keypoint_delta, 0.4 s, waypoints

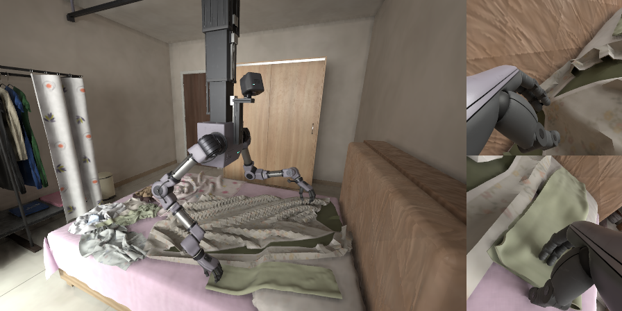R -101 883 846, 6 100 -1, 98 -6 -17, 44, tips 15 17 124, 23 76 125, 5 77 125, -13 77 121, -34 77 109. L 535 663 1277, 10 99 -11, -69 15 70, 41, tips 15 -19 125, 23 -74 126, 5 -75 125, -13 -75 121, -34 -76 109. Base. Camera 1380, 0 25 97, 100 -1 0

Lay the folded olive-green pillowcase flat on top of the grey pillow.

R501503500493499501502500499t500499500i500500500m500499500r500499500l500500500 L500500499504500497498501504t500500500i501500500m500500500r500500501l500500500 B500500500
